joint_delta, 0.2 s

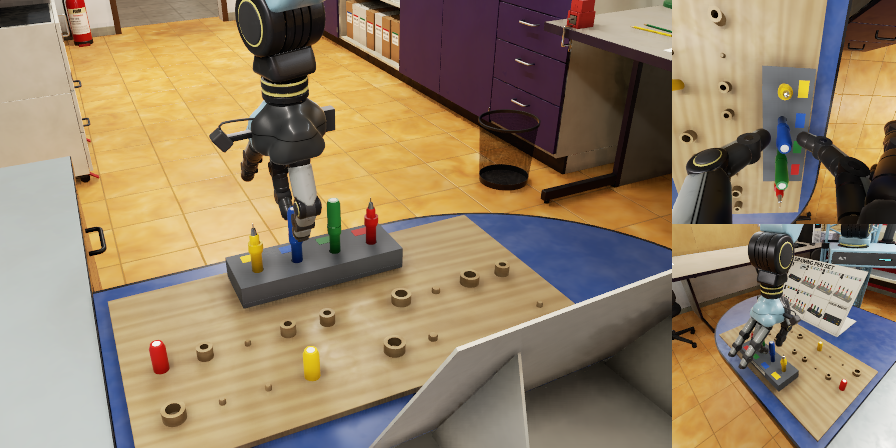R joints 22 46 -2 95 0 36 14, 722 -299 121, 4 -4 -100, 79 -61 5, 34, tips 0 -30 176, 30 124 157, 0 27 178, -30 125 156. Torso joints 531. Camera 254 378 566, 44 -75 -49, -87 -49 -3

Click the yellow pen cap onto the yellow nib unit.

R500495500500500504500500t500499500i500500500m500500500r500500501
